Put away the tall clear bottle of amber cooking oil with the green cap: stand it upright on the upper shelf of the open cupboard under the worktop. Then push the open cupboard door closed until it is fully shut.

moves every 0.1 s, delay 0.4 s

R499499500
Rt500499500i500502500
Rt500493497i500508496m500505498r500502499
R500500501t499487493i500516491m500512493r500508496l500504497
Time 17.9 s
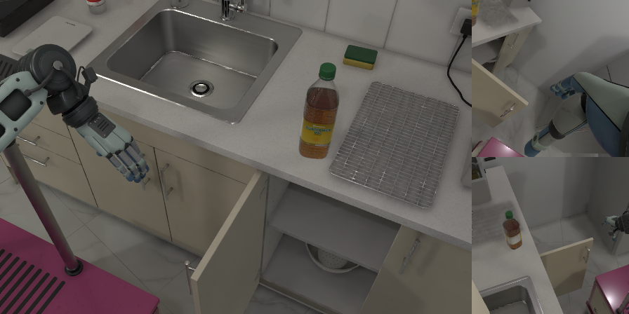C550 R442679399500600500589500455081t513490603i518589604m503590605r489590602l476588586e372651317

Rt500483489i500521487m500514491r500512493l499510493
Rt499486489i500515489m500513490r500518487l498515486
Rt499491492i500510491m500510492r500513490l498513488
Ri500506494m500507494r500509493l499508492
Rt501498498i500505494
Ri500504495l499503496
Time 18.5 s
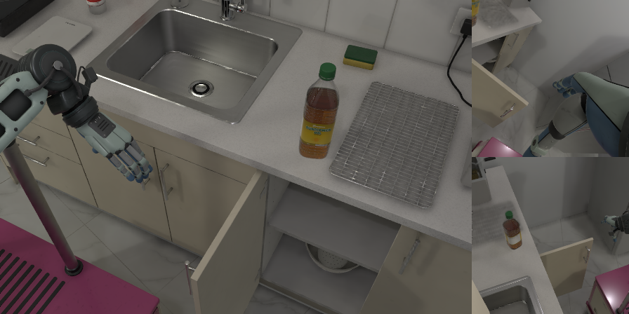C550 R442679399500600500589500455081t512475595i518604597m503602598r489599597l476593582e372651317

Ri500504495l499503496
R500500500502499500500i501503496
R502502499505498500500i501503496
R504505497508497500500i501502497
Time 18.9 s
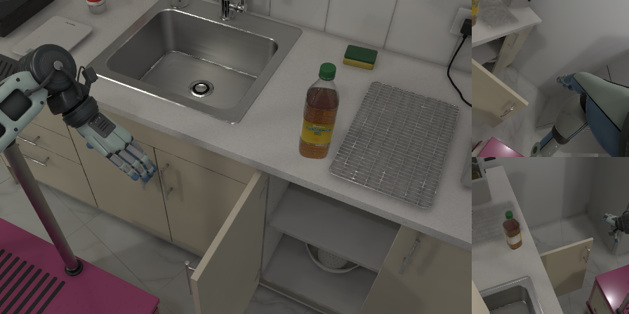C550 R442679399500600500589500455081t511469589i517609593m503610591r489611588l475603573e372651317

R507508495512496500500i500502496
R509510494515495499500
R510511494516494499500i500501497
R510512494517494499500i500499500
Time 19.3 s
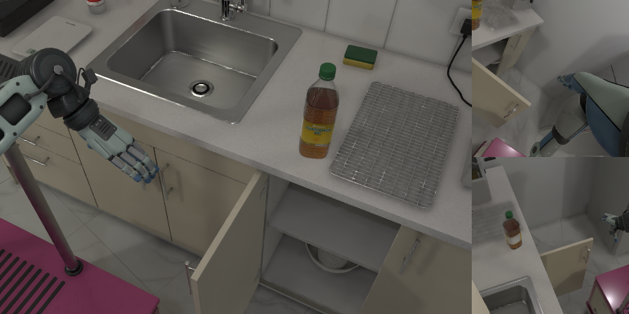C550 R443680399499600506590503457081t513469589i518610592m503610591r489611588l474605571e370652315

R510512494518494498500
R510512494518495497500i500498501e491509473
R509512494518496497500
R509512495518498496500
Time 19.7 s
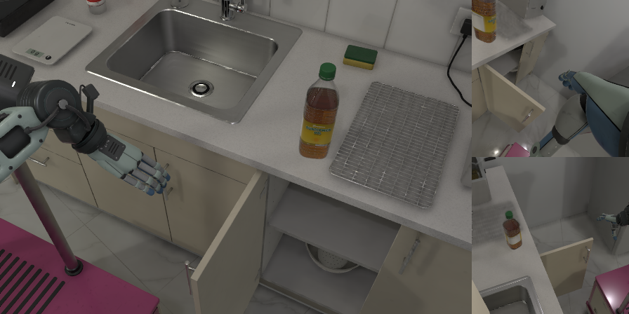C550 R448685397499596529594511467081t513469589i518612588m503610591r489611588l474605570e364655305

R509512496517499494500
R507511497515502492500
R503508498513507490500
R507506503511510489500
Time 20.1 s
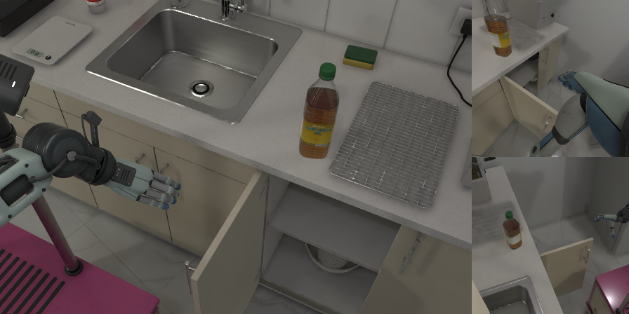C550 R452690395500586551596514476081t513469589i518610590m503610591r489611588l474605570e361657297

R516506510511509489500
R528508516512507491500e493492536
R538509520513504492500e507487543
R543509522513501493500e515485548
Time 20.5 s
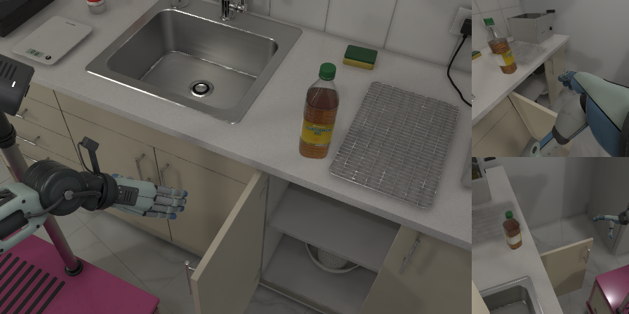C550 R455694394514572568596507472081t513469589i518610590m503610591r489611588l474605570e353661292

R542508521513499495500e520486548
R541508520512498496500
R542508521511497496500e531490547
R546508522512496496500e544491541
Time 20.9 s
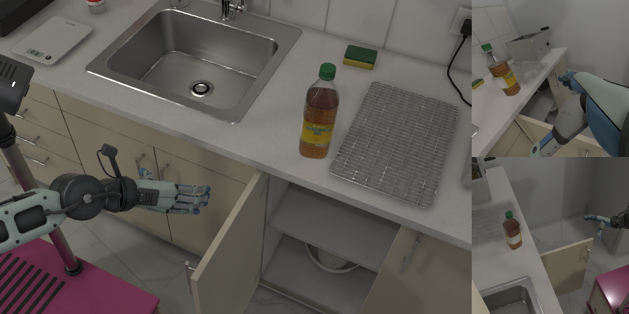C550 R469697402529556577594501465081t513469589i518610590m503610591r489611588l474605570e350658306

R548508522512495497500e555492529
R548509522512495497500
R547508522512495497500
R548508522512495497500
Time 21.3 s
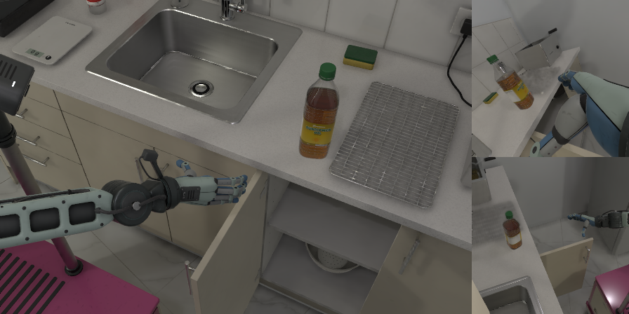C550 R491700413528538588595501470081t513469589i518610590m503610591r489611588l474605570e366651331

R547509524512495497500
R546509524511495497500
R544509522511495497500
R540508519510495497500
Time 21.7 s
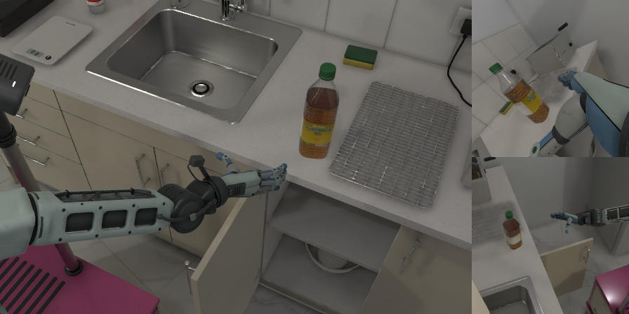C550 R512704423521521595597502478081t513469589i518610590m503610591r489611588l474605570e395651336

R530505515507497498500
R518502510505498499500
R507501505
R501500501
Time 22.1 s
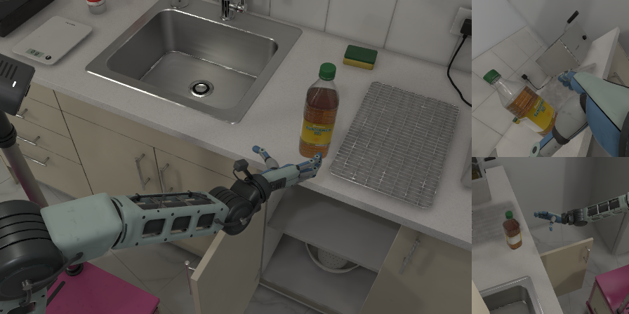C550 R531707432514505599599501486081t513469589i518610590m503610591r489611588l474605570e424657337

hold
hold
hold
hold
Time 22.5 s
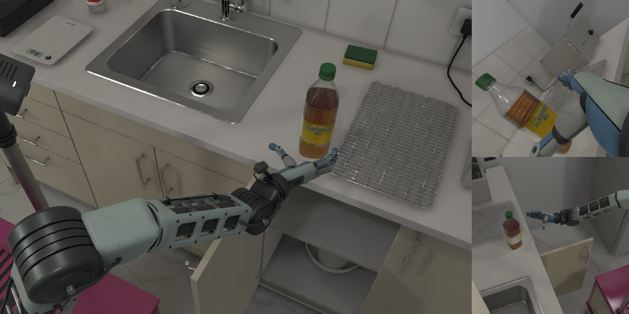C550 R536708435513500599599500487081t513469589i518610590m503610591r489611588l474605570e431660338

R498498500
R498497500
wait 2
R499499501t500501500i500499501m500499501r500498501l501499501
R504501507t500505504i500495504m500495504r500494504l502495505
R510503515l502495505
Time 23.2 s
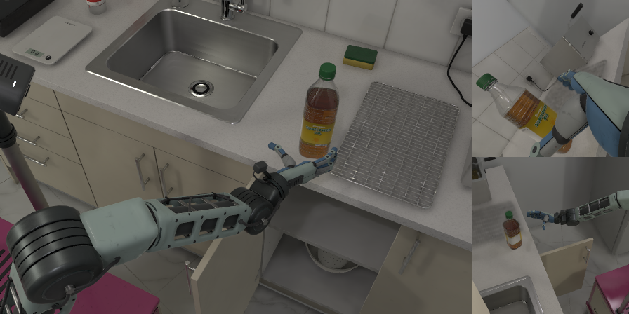C550 R536708435513500599599500487081t513469589i518610590m503610591r489611588l474605570e431660338

R516506525i500496504m500495504r500495504l501496504
R521507533t500502502i500496503m500496504r500496504l500499501
R519506537i500496504m500496504r500496503
R514504536500500499500t500502502i500496503m500496503e519515524
R508501534t500503502m500498501
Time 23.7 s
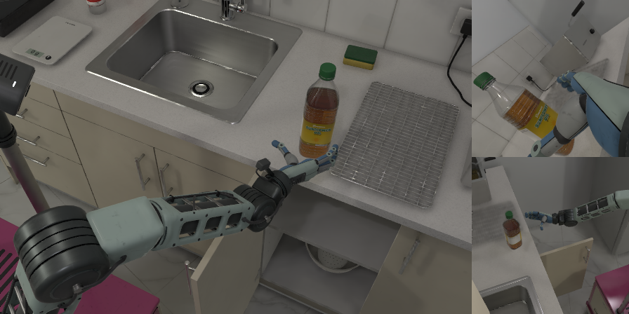C550 R539709439513500599599500487081t513473592i518606593m503606594r489606592l476598577e437663341

R504499532t500503502l500501499
R502498525t500504502i500496502m500498501
R501499519t500500501i500499500m500499500
R500498510t500500501m501500500
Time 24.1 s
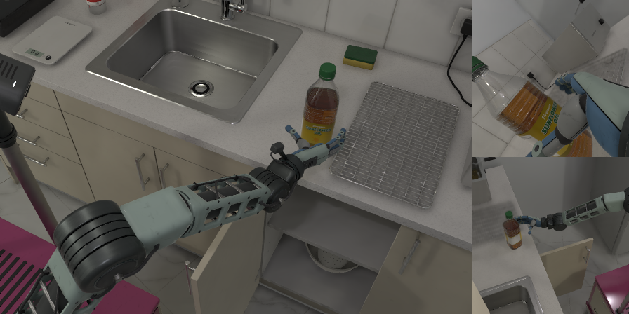C550 R547711455512500599599500488081t513475595i518601597m503601598r489602595l476597579e446670350

R499499503i500502499m500501500
Rm500501500
hold
Rt500502501i500496503m500495503r500497503l500496503
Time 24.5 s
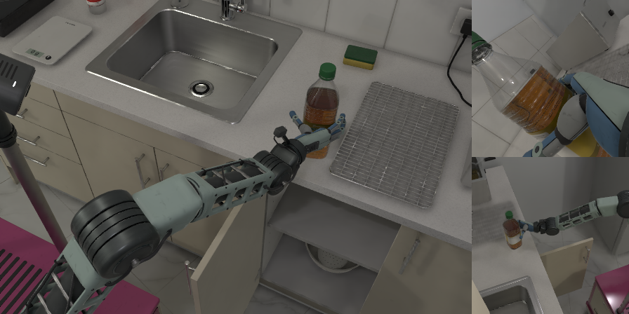C550 R548711465512500599599500488081t513478597i518599598m503600599r489601595l477597579e448673355

Rt500506503i500495504r500496503l500495504
Ri500494503m500495503r500495503l499500500
Ri500492504m500495503r500494503l499502498
Ri500492504m500495503r500495503
Ri501500500m500495503r500495503
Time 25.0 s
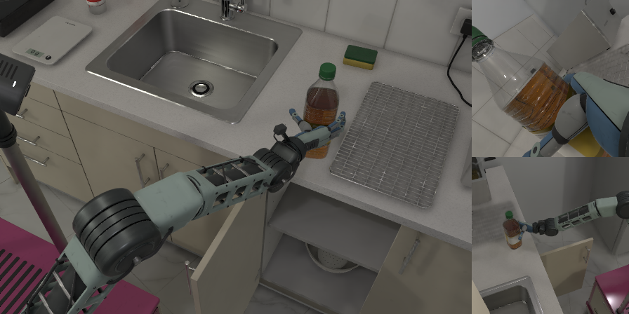C550 R548711465512500599599500488081t513479598i518599599m504599600r490600596l477595580e449673355

Rt500503501i500501499m500495502r500495502
Rt500504502i499501499m500494501r500495501
Rt500505502m500495500r500495501
Rt500504502m500495500r500494500
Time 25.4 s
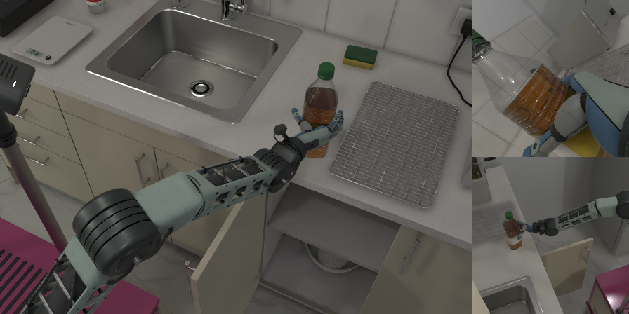C550 R548711465512500599599500488081t513484600i518593603m504593604r490594600l477594582e448673355

Rt500499499m500495500r500494500
Rm500495500r500495500
Rm500495500r500494500
Rt500505501i500494502m500499500r500498500l500495503
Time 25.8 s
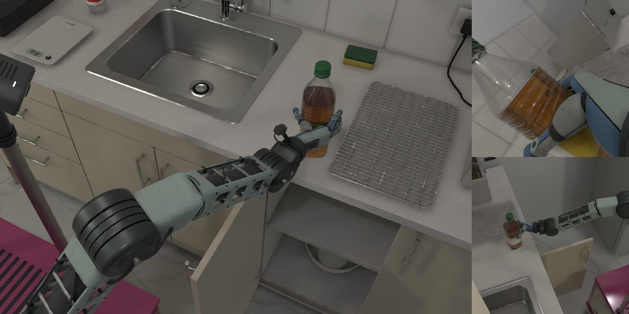C550 R548711465512500599599500488081t513487602i518593603m504586605r490587602l477594582e448673355

Rt500521504i500486504m500495500r500496501l500494505
Rt501537503i499480504m500491500r500496501l500494504
R498498500t501540501i499480504m500489500r500493501
R498494499t501539501i499480503m500489500r500492500
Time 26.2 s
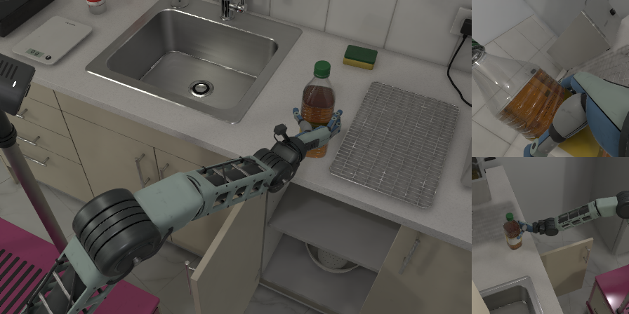C550 R548711465512500599599500488081t513486601i518592603m504582605r490582602l477594581e448673355

R498488498
R498479496t503537500i500483502m500489499r500492500
R497473494t506537500i500487502r501491500
R497474495
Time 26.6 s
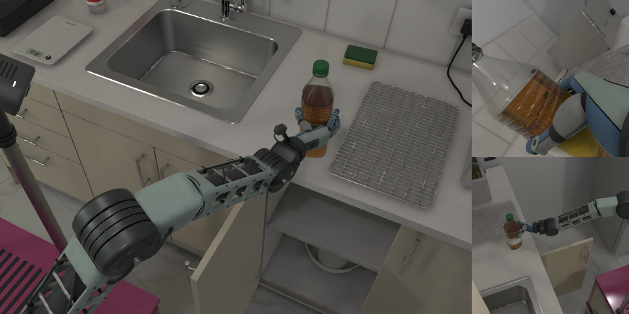C550 R548711465512500599599500488075t512494603i518584606m504579605r490580602l477587586e448672355

R497481497
R498489498i500483502m501488499r501490501l499500500
R498494499
hold
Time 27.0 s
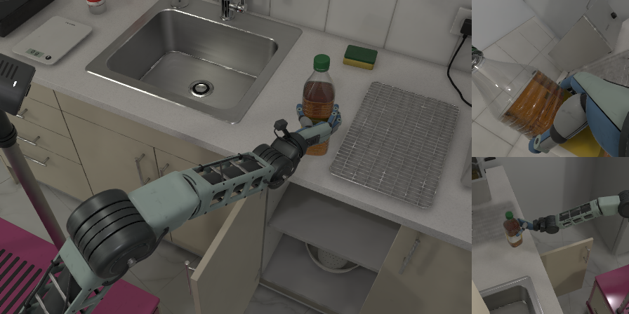C550 R548704463512500599599500488073t511495604i517583606m503580605r489580602l477587586e445670352

hold
R496496490500499500500
R493495479500498500500
R490494465501496501500t504534499i500486502m501486499l501501500
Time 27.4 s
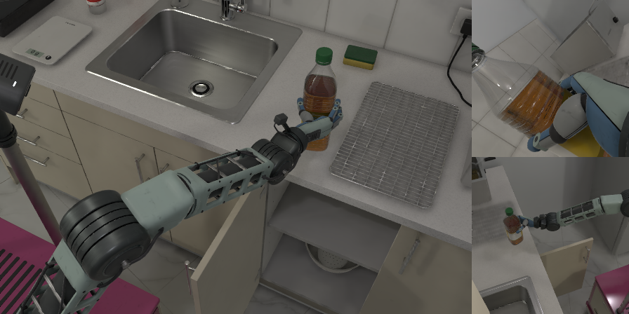C550 R548701463512500599599500488072t512496604i517581606m503580605r489581602l476587586e445669352

R487493456501494501500e489489464
R486493447501493501500e485488461
R485496447500493501500t503533499l500498501
R486502446500493501500
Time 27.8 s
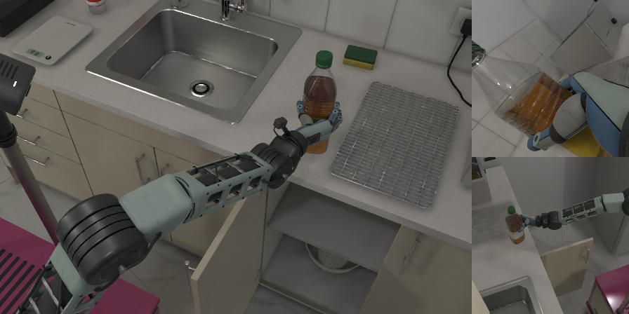C550 R546701457510500599599500490072t512496604i517582606m503580605r489581602l476587586e443667345

R486508448501492501500t501533499l499497502
R489520453501492501500
R493532459501493501500
R497542470501494501500
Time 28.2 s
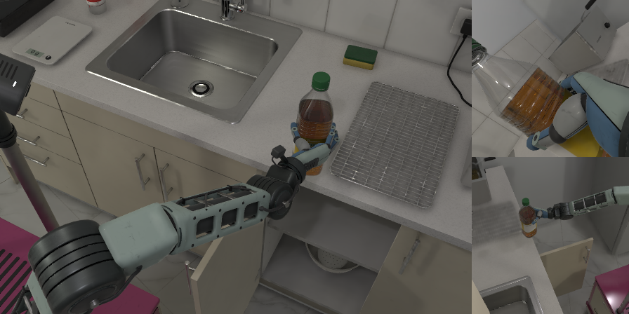C550 R540700435501499600600502499072t513496604i516582606m503580605r489581602l477587586e436662329

R500549481500495501500
R503553492500496501500e536522491
R505554499500497500500t500533499i501486502e540526495
R505554505500497500500e541529497
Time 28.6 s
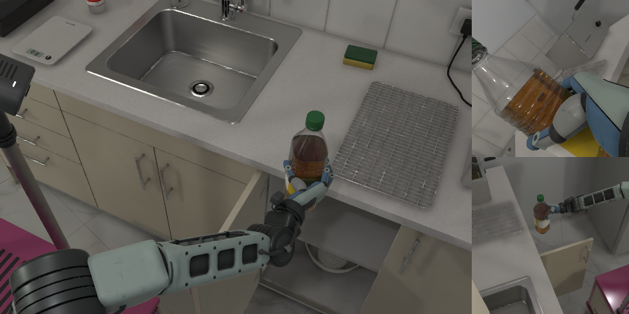C550 R536711416491498600600503509072t513496604i516582606m503580605r489580602l476586587e438664319

R506554506e541532498
R506552506500498500500e539534500
R506553506500498500500e538536501
R506553506t500533499i501487502m502486500l499498501e537538502
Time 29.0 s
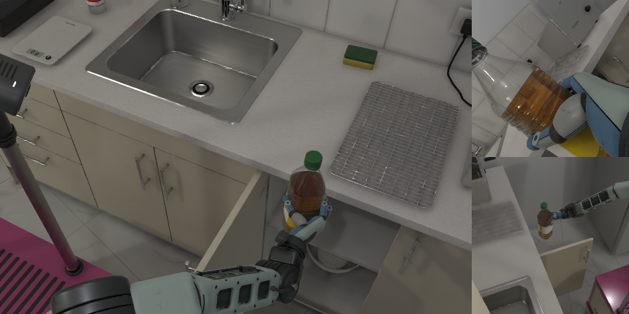C550 R538731413486497599599504514072t513496604i516582606m502580605r489580602l476586587e450671316

R507553506500499501500e535540503
R506552506500498501500e533541504
R506551507500498500500e531542505
R508550510500498500500e529544508
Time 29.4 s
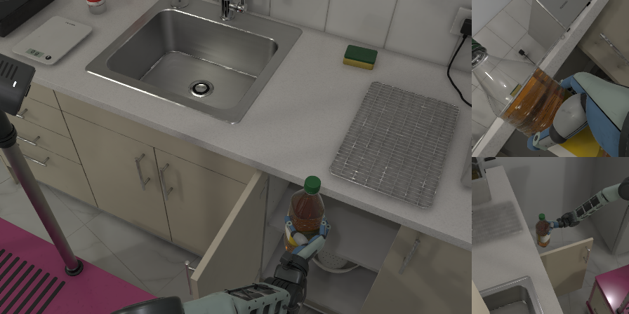C550 R541759415483497598598504517072t512497604i516582606m502580605r489581602l476586587e471690316

R511547516e527544513
R515538526t499532499r501489501l499497502e523541520
R519526534500499500500e518536525
R521514540e514529530
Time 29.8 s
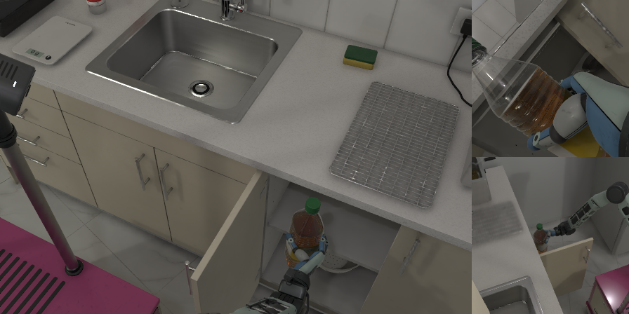C550 R545782418480496598598505520072t512496604i516582606m503580606r489581602l476586587e485709318

R522506543
R522500545
R522499545
R522498545
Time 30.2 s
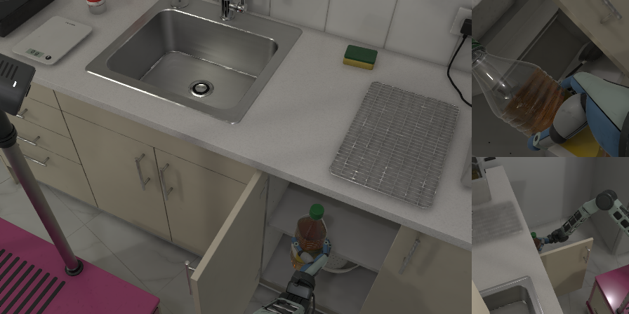C550 R552798430478496598597505522072t512497604i516582606m503580606r489581603l475586587e493725328

R522498544
R520501541i501488502m501485499r502489501
R518505535
R511509522
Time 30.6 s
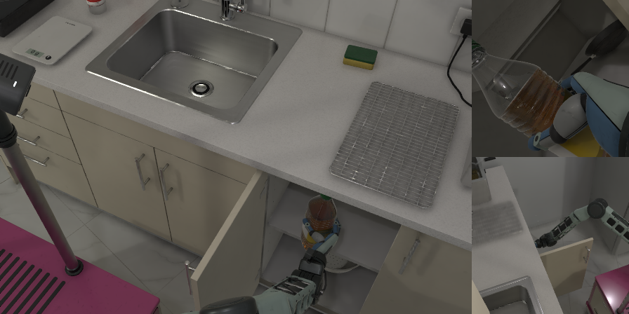C550 R561800447478496597597505522072t511497604i516582606m503580606r489581603l475586587e496733338

R505511509
R501508502
R500505500
hold
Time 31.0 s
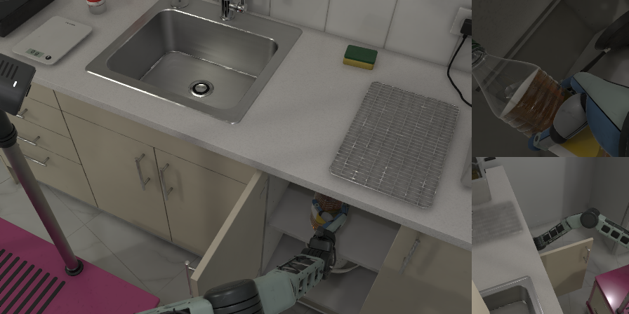C550 R571804466478496598597505522072t511497604i517582606m503580606r489581603l475586587e497747354

R499501499
hold
hold
R499502499t498523501i500492502m501489500r500493501l499498501
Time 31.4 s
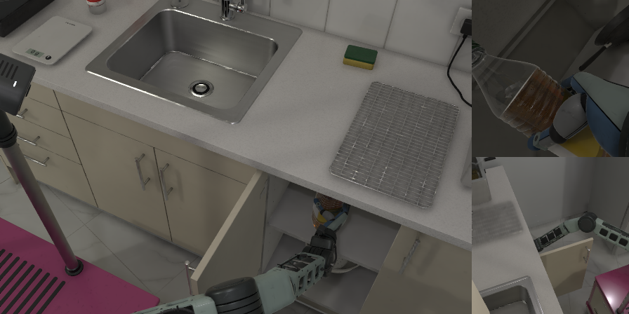C550 R572807467479496598598505522072t513496604i517582606m503580606r490581603l476586587e497750356

R499502498t499508501i500497501m500496500r500497500l499499500
Rt500499500i500499500m500501500r500501500l500501500
R500501497t499499500i500499500m500502500r500502500l500502499
R500501497t499498500i499500500m500503500r500503500l500503498
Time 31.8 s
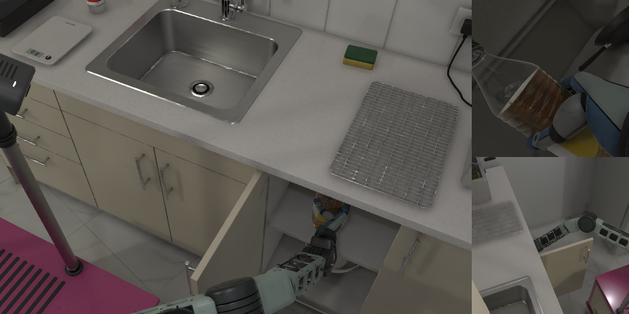C550 R572807467479497598598505521072t513496604i518582606m504580606r490581603l476586587e497750356

R501501495t499498500i499502499m500503500r500503500
R502500489t498492497i499511494m499512497r500512496l499511491
R503497481499501500500t498489494i500514492m499513495r500513495l500511491
R503491473497501501500t499491495i500511495l500508494
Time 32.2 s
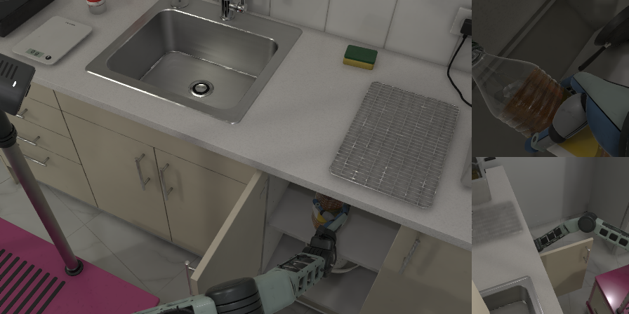C550 R572808467479496598598505521080t514492603i518586605m504583606r490583603l476588586e497750355

R502485466495502502500t500496497i500502499l500502498
R500474463492505503500t502501500m500502499l499500500
R497464465489507504500i500498501r499501500e485438480
R494456466486508505500
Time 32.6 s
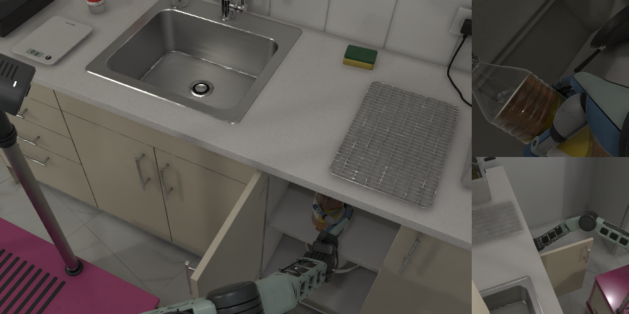C550 R573808461480497598598505520081t512482600i518597599m503595602r490595599l477595580e497746350

R492455468485508506500
R488456471485508506500t498500500
R484455473485509506500
R478455476485509506500t499500500
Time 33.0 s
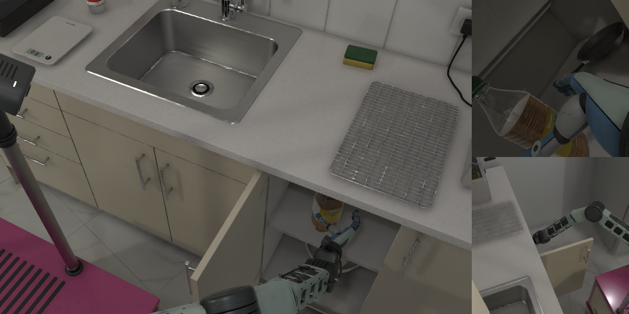C550 R573796446488510599599513511081t514482599i517597599m503598601r490598598l476594581e491722341

R473458478485508505500l500501499e453442503
R469461481485508505500e450447506
R464461485485508505500e448452505
R460465488486508506500e448458504
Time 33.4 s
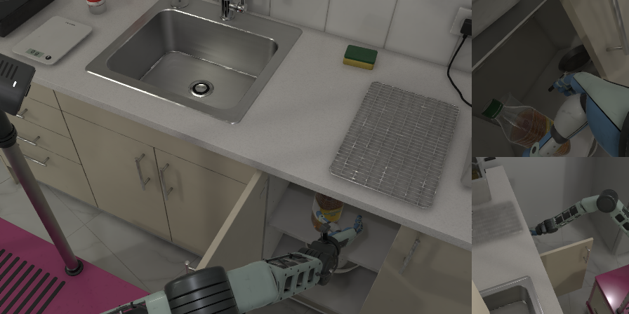C550 R567778433499531595597523494081t513482599i518597600m503598601r489598598l476594581e475694338

R457468492487507505500
R457471494488507504500
R460475496490506504500
R470482498492504503500
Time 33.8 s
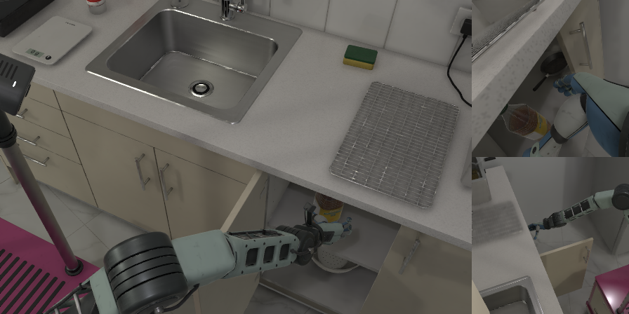C550 R556764426506548587594527479081t513482599i518597600m503598601r489598598l477594582e458677339

R480488498494502502500
R489494500
hold
R499499501
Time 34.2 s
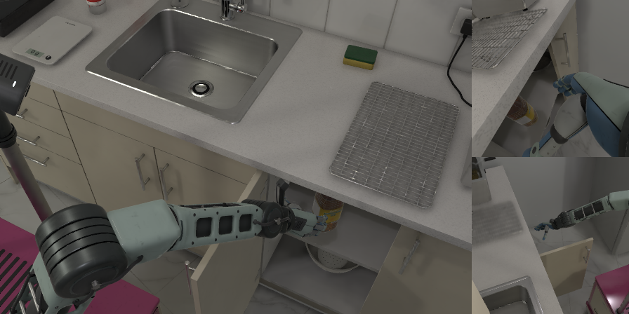C550 R536752422511564576588529463081t513482599i518597600m503598601r489598598l477594581e434662342

hold
R498498500500501500500
R491495500499502501500
R481491500497502502500
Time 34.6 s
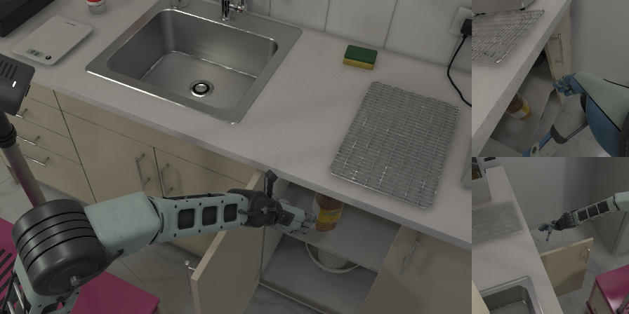C550 R533750421511567573588528461081t513482599i518597600m503598601r489598598l477594581e431661341

R469486500494504502500
R459482501492506502500
R452479502491507503500
R449480501490507504500
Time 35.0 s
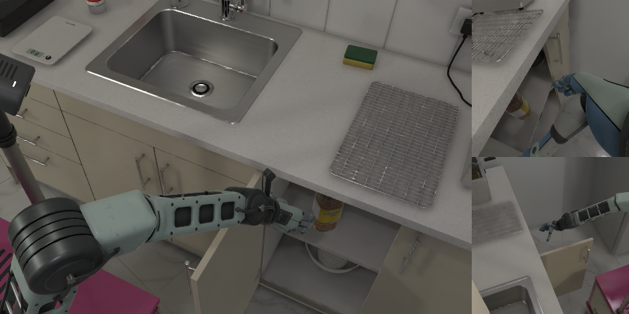C550 R530749421512568572586529459081t513482599i518597600m503598601r489598598l477594581e430660342

R448481504491506504500
R448483507492506503500
R448486513493505502500
R449490516495504502500
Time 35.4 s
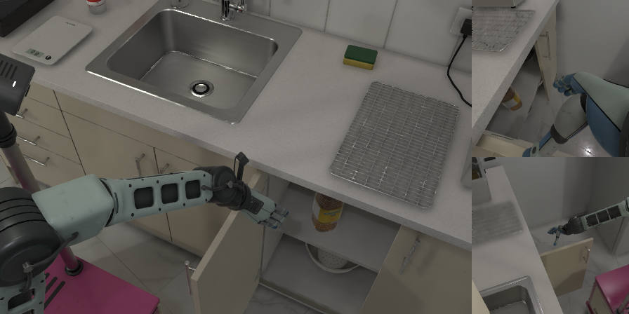C550 R510741421515578561580526447081t513482599i518597600m503598601r489598598l477594581e410654342

R451500517496503502500
R455512514
R465526506499500501500
R476535496499500501500
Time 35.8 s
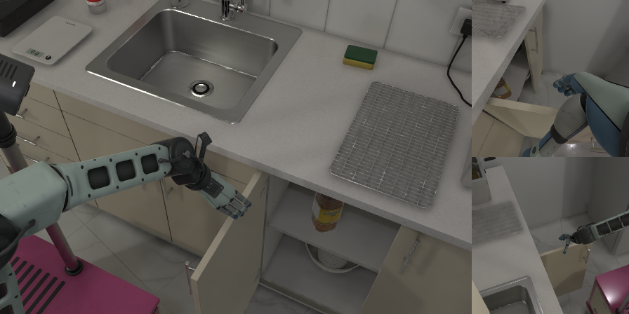C550 R488735426517584552575524438081t513482599i518597600m503598601r489598598l477594581e398651341

R482540491
R487540489
R492537487
R498533486
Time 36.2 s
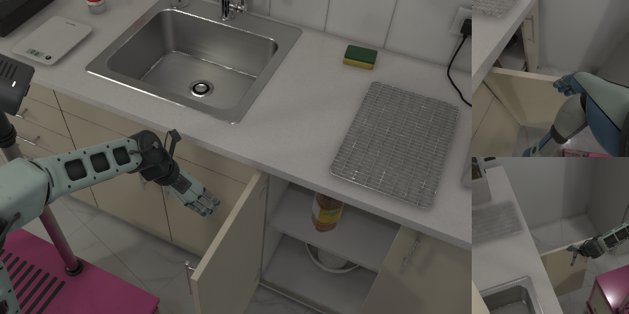C550 R472746428516585549574523436081t513482599i518597600m503598601r489598598l477594581e395651342

R508522485501499500500
R517510485502498500500
R523502485502498499500
R527500485503497499500
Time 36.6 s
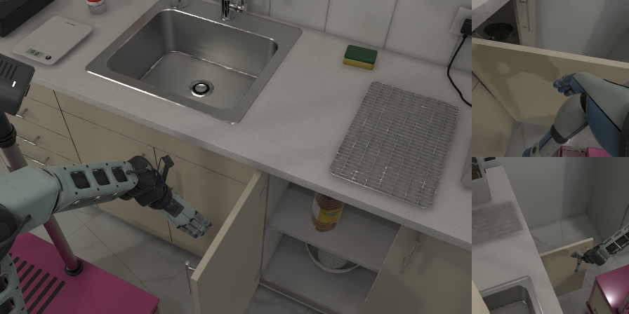C550 R469760423516585549574523436081t513482599i518597600m503598601r489598598l477594581e398652344

R533499484505495499500
R539499482507493498500
R542498483507492498500
R543499486507492498500
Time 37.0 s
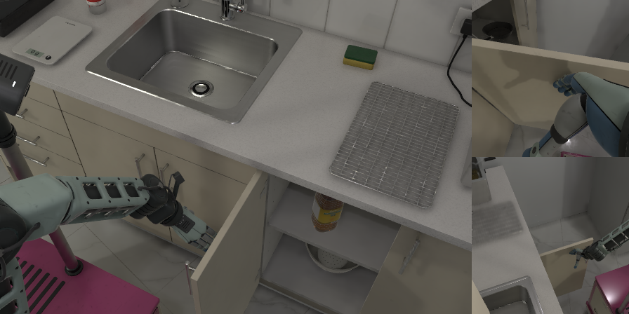C550 R479765416515583553576524440081t513482599i517597600m503596601r489598598l477594581e402652344

R544499490508492498500
R543499494508492498500
R544498497508492497500
R545498501508492497500
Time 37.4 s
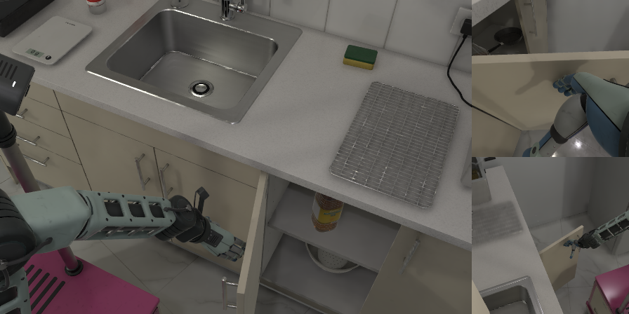C550 R494764410511578561582528450081t513482599i517596600m503598601r489598598l477594581e406653342

R545499505508492498500e534513505
R543499507508492498500e534514507
R541499511508492498500
R539499514508493498500
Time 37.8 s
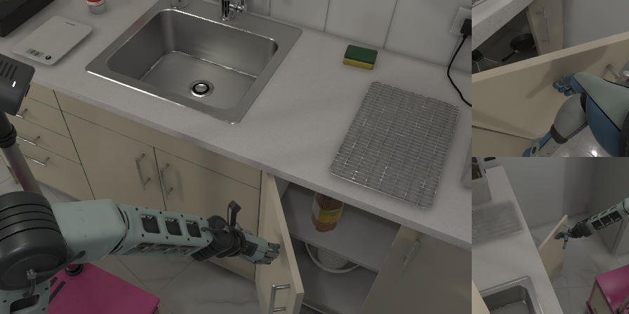C550 R516764409504569572589530466081t513482599i517596600m503598601r489598598l477594581e422657342

R536499517507493498500
R532499518507494498500
R528499518507494498500
R524500518506495498500
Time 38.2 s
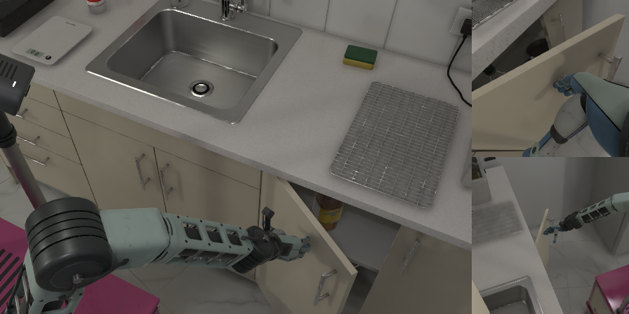C550 R534765414497560580593531480081t513482599i517597600m503598601r489598598l477594581e438664344

R520500518505495498500
R516499517504496498500
R513499514504497499500
R511499513504497499500
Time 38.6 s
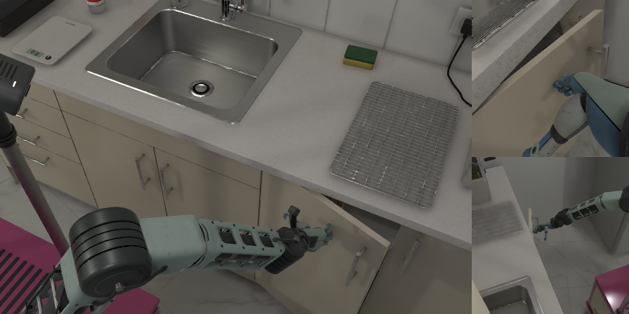C550 R546765421491553585595530492081t513482599i517597600m503598601r489598598l477594581e451672345

R509500511503497499500
R507500510502498499500
hold
R500498502
